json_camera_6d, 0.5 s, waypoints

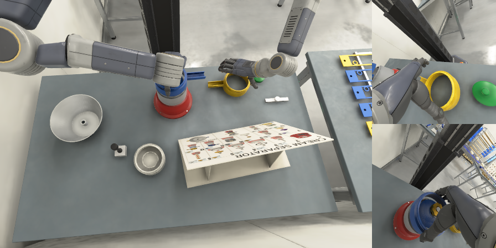R -58 -166 691, -3 33 94, 4 -94 33, 96, tips 16 -19 120, 21 108 123, 4 107 125, -13 102 123, -28 98 105. L 228 -201 853, -3 33 94, 76 61 -19, 96, tips 15 36 106, 21 -130 107, 4 -130 108, -12 -131 104, -30 -123 86. Base. Camera 791, 2 -33 -94
{"right": {"position": [-0.058, -0.166, 0.691], "rotation": [-0.999, -0.049, -0.015, 0.041, -0.944, 0.328], "gripper": 0.096, "thumb": [0.016, -0.019, 0.120], "index": [0.021, 0.108, 0.123], "middle": [0.004, 0.107, 0.125], "ring": [-0.013, 0.102, 0.123], "little": [-0.028, 0.098, 0.105]}, "left": {"position": [0.228, -0.201, 0.853], "rotation": [0.644, -0.717, 0.267, 0.765, 0.615, -0.193], "gripper": 0.096, "thumb": [0.015, 0.036, 0.106], "index": [0.021, -0.130, 0.107], "middle": [0.004, -0.130, 0.108], "ring": [-0.012, -0.131, 0.104], "little": [-0.030, -0.123, 0.086]}, "base": [0.000, 0.000, 0.000]}

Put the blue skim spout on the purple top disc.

{"right": {"position": [-0.058, -0.166, 0.693], "rotation": [-0.999, -0.049, -0.012, 0.042, -0.944, 0.328], "gripper": 0.096, "thumb": [0.013, -0.007, 0.123], "index": [0.021, 0.089, 0.129], "middle": [0.004, 0.097, 0.126], "ring": [-0.013, 0.100, 0.122], "little": [-0.028, 0.099, 0.105]}, "left": {"position": [0.228, -0.201, 0.852], "rotation": [0.638, -0.724, 0.262, 0.769, 0.610, -0.189], "gripper": 0.096, "thumb": [0.015, 0.036, 0.106], "index": [0.021, -0.129, 0.107], "middle": [0.004, -0.131, 0.109], "ring": [-0.012, -0.131, 0.104], "little": [-0.031, -0.125, 0.084]}, "base": [0.001, -0.001, 0.001]}
